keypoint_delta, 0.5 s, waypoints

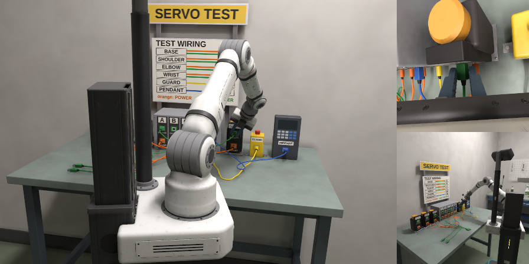R 183 435 1541, -32 82 48, 88 44 -16, 20. Base. Camera 557, 1 27 96, 100 -2 0

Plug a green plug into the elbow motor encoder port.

R500499499487494500512506496 B500500500
